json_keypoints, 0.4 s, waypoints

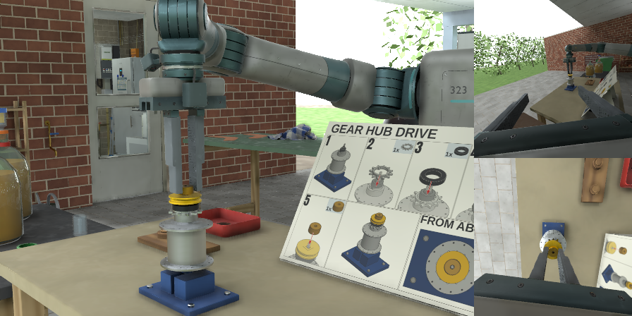R 719 -350 186, 0 1 -100, -92 38 0, 24. L 652 357 301, 35 -93 -10, -93 -35 4, 128. Base. Camera 1398 175 333, -84 -53 -12, -53 85 -1
{"right": {"points": [718.9, -351.1, 305.8, 739.6, -358.7, 185.8, 698.8, -341.8, 185.8]}, "left": {"points": [610.2, 468.4, 313.5, 582.9, 330.4, 304.0, 721.2, 382.8, 298.7]}, "base": [0.0, 0.0, 0.000]}

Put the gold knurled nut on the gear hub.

{"right": {"points": [719.3, -352.5, 303.8, 743.5, -365.3, 183.6, 693.7, -339.4, 184.0]}, "left": {"points": [610.4, 467.5, 313.9, 583.1, 329.5, 304.2, 721.4, 381.9, 299.1]}, "base": [-0.2, 0.0, -0.001]}
